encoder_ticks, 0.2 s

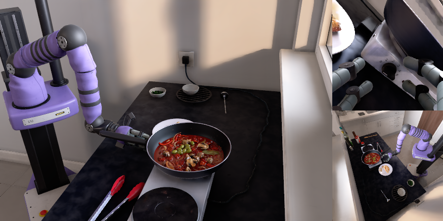R joints -30 60 -2 119 -11 -77 45, 589 337 52, 75 62 -21, 55 -43 72, 50, tips 18 -37 147, 18 29 147, -18 28 147, -18 -30 147. Torso joints 530. Camera 1500 -76 769, -77 40 -49, 48 87 -4
1708,2726,2023,3398,1919,1178,2562,50,18,-37,147,18,29,147,-18,28,147,-18,-30,147,530

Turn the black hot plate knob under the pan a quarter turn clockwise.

1703,2735,2023,3369,1920,1197,2557,35,18,-25,147,18,24,147,-18,23,147,-18,-24,147,530
